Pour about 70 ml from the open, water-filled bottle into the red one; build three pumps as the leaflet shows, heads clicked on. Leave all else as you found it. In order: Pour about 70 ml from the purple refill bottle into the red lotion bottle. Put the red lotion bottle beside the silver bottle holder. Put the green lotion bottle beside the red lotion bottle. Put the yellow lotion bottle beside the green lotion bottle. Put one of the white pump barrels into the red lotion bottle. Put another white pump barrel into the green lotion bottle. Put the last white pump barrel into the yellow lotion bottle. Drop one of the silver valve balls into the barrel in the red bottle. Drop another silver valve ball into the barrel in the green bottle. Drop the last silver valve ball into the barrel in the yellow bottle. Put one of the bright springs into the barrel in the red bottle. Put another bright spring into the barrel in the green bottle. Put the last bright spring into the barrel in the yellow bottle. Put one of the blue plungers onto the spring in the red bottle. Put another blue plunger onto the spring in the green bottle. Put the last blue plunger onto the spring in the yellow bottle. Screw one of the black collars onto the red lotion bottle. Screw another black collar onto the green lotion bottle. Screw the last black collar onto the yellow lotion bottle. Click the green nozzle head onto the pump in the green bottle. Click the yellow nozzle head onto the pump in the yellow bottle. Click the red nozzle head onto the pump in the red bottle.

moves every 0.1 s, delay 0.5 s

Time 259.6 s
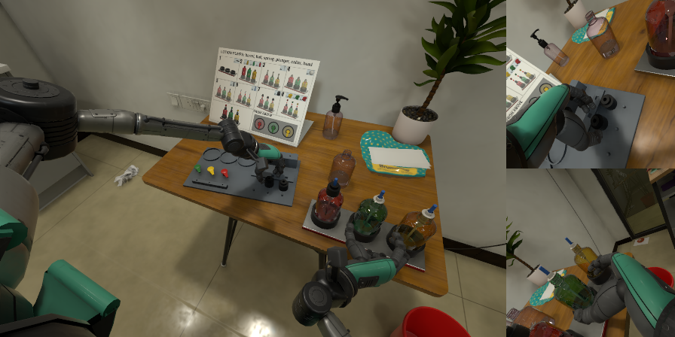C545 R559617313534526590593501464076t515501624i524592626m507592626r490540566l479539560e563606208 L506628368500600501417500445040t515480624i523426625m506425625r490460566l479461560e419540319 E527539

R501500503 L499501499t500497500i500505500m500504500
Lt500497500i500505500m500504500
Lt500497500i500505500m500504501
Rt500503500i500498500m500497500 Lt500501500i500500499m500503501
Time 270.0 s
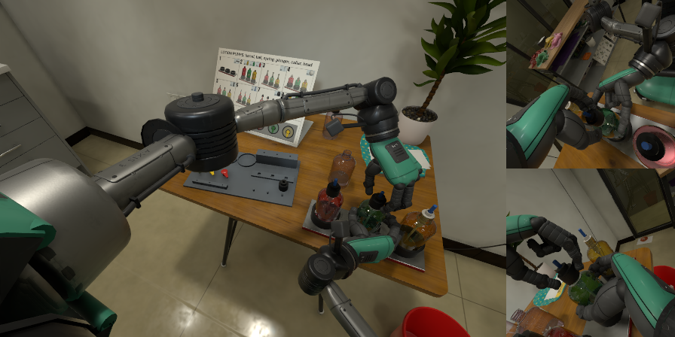C545 R563617324534526590594501465055t515508624i524577625m507578625r490542556l478542551e563605217 L563602324503600499459503591037t515480625i524427626m507429625r490458557l478459551e478548318 E527539

L500500500500484500500r500500501
L499501500500471500500e465499513
L498500500500459500500
L498500500500453500500
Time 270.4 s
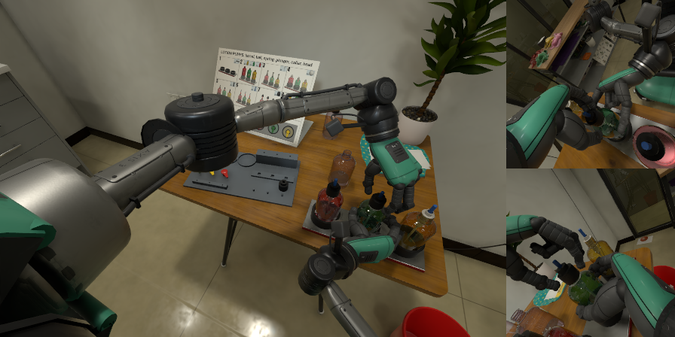C545 R563617324534526590594501465055t515508624i524577625m507578625r490542556l478542551e563605217 L563602324503600499459503591041t514481625i524425626m507425625r490459564l479461557e478548318 E527539

L499499500500453499500
L499499499500455499500e473478506
L500499499500458499500
L499499499500461499500e492483502
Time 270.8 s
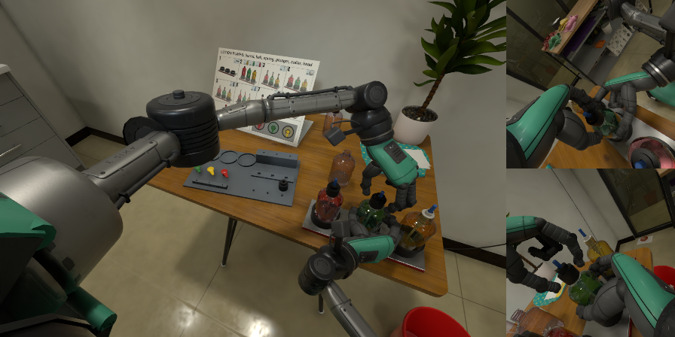C545 R562617324534526590594501465055t515508624i524577625m507578625r490542556l478542551e563604217 L563603324503600500435502576040t515481625i523426625m507426625r490460566l479461559e471548321 E527539

L499501498500461500500
L499500499500459500500
L500500500500456501500
L500500500500453501500
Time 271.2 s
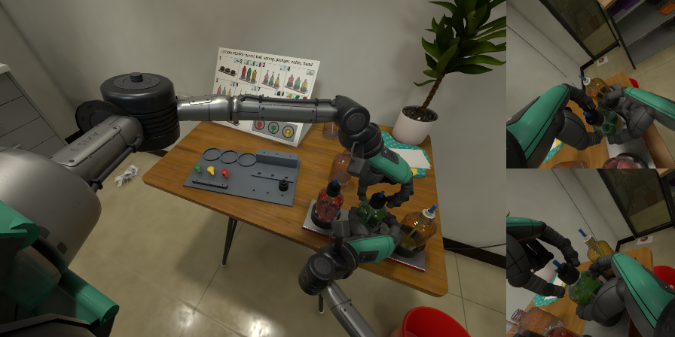C545 R563617324534526590594501465055t515508624i524577625m507578625r490542556l478542551e563605217 L562602325502600503402502519040t515481625i523426625m507426625r490460566l479461559e456543325 E527539

L501500499501450501500
Ri500494500m499493498r500501500 L501499499501449501500e539506492
L501499499501449501500
L500500499501449501500e544507485
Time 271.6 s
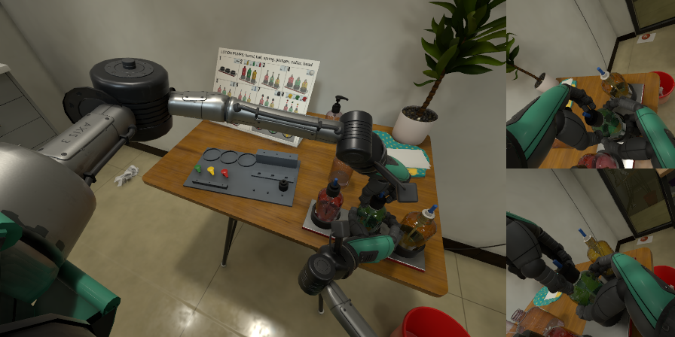C545 R563617324534526590594501465055t515508624i524577625m507578625r490542556l478542551e563605217 L562602324501600503407502463040t515481625i523426625m507426625r490460566l479461559e454538325 E527539

L500500499501454501500t500494500i500505500m500505500
L500500499501463502500
L500500498500475502500t500495500i500505500m500505500
L499500498500488501500t501500500i500505500m500505500
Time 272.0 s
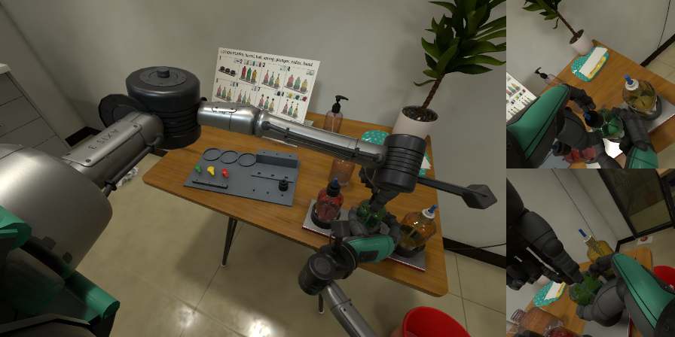C545 R563617324534526590594501465055t515508624i524577625m507578625r490542556l478542551e563605217 L562602324500600503445502417040t515481625i523426625m507426625r490460566l479461559e466541323 E527539

Lt501501500i500505500m500505500
Li500505500m500505500
Lm500505500
Li500500499m500505500
